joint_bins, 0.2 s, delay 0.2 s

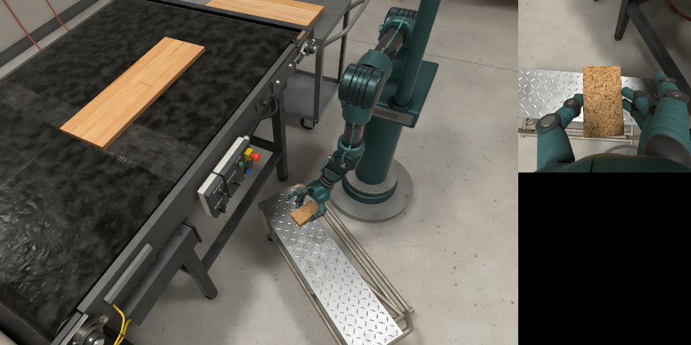R joints -89 75 110 21 -35 124, 131 576 507, 30 49 -82, 88 -46 5, 55, tips 0 -41 144, 35 79 144, 12 33 146, -12 33 146, -35 79 144. Camera -155 1236 1715, 36 -49 -79, -87 -48 -10

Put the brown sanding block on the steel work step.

128 149 107 128 128 128 83 128 128 128 128 128 128 128 128 128 128 128 128 128 128 128
